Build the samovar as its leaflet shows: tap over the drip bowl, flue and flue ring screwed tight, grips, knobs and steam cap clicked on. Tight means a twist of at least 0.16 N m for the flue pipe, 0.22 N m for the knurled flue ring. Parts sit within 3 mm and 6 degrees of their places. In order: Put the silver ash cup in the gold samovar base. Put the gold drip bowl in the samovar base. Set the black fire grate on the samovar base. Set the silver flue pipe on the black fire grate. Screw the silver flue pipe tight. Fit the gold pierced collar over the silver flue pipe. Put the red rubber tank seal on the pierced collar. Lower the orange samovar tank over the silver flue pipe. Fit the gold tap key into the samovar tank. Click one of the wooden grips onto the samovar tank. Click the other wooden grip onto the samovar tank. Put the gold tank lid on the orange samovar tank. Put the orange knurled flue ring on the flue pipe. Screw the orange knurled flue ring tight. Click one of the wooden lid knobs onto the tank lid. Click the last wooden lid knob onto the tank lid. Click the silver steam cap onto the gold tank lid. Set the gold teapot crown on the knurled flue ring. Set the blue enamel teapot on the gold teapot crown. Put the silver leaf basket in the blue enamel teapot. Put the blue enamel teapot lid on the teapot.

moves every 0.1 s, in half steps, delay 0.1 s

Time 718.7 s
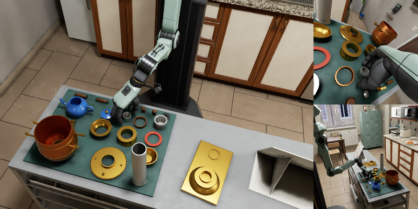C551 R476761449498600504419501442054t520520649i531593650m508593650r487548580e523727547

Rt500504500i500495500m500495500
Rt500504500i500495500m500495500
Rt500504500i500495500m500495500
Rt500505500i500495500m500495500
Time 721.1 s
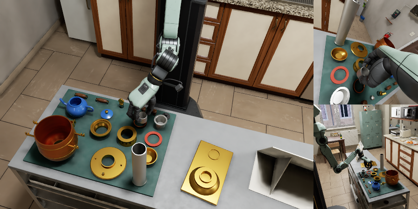C551 R497739429498600504419501442032t520529648i531580650m508581650r486552568e524722523

R561496440
R562494442
R562492442
R561492440
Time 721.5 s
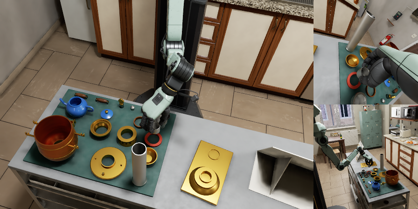C551 R511738416498600504419501442032t520529648i531580650m508581650r486552568e529717511

R563496440
R564500443
R565500446
R564496445
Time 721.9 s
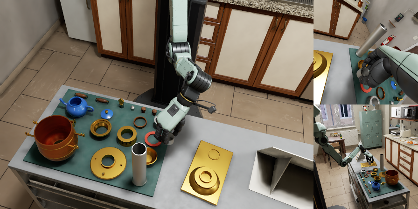C551 R525738403498600504419501442032t520530648i531580650m508581650r486552568e535711500

R564494443
R564496443
R564496443
R562496444
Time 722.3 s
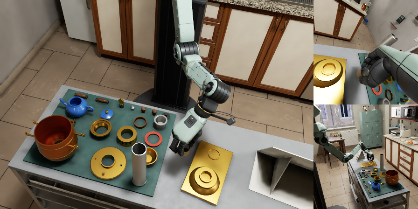C551 R540737390498600504419501442032t520530648i531580650m508581650r486552568e543701489

R557502447
R554512448
R549522456
R544532463
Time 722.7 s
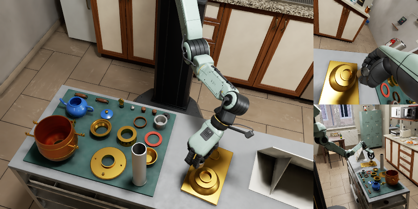C551 R552739378498600505419501442032t520530648i531580650m508581650r486552568e550689479

R531536475
R512528490
R500520500
hold
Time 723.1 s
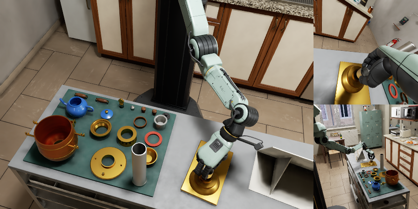C551 R558746374498600504419501442032t520530648i531580650m508581650r486552568e552684475

hold
hold
hold
R501504498
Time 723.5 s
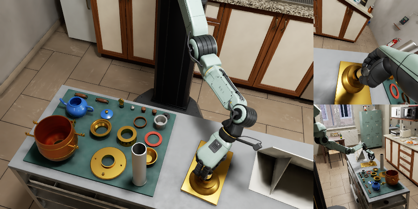C551 R558746374498600504419501442032t520530648i531580650m508581650r486552568e552684476

R501510498
R503512499
R502514501
R502516501
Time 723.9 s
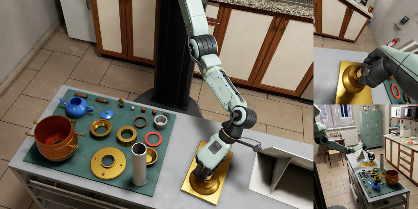C551 R558748374498600504419501442032t520530648i531580650m508581650r486552568e552683475

R502518501
R500518500
R499518502
R500512500
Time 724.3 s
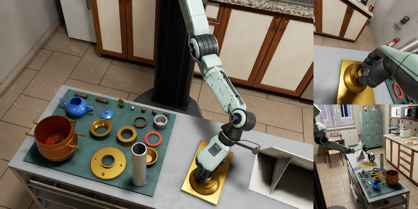C551 R558752374498600504419501442032t520530648i531580650m508581650r486552568e553682474

R503508499
hold
hold
hold
